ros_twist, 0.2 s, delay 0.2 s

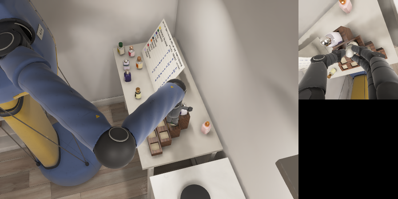R 710 -371 195, 17 20 -96, -53 -81 -26, 14, tips 0 -18 176, 15 18 178, -15 20 178. Base. Camera 383 -1058 1456, 14 54 -83, 97 -25 1

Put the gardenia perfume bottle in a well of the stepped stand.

twist: {linear: {x: 0.000, y: -0.004, z: -0.015}, angular: {x: 0.00, y: 0.00, z: 0.47}}
gripper: {position: 0.000}
thumb: {thumb_x: 0.000, thumb_y: 0.000, thumb_z: 0.000}
index: {index_x: 0.000, index_y: 0.000, index_z: 0.000}
middle: {middle_x: 0.000, middle_y: 0.000, middle_z: 0.000}
cmd_vel: {linear: {x: 0.000, y: 0.000}, angular: {z: 0.00}}
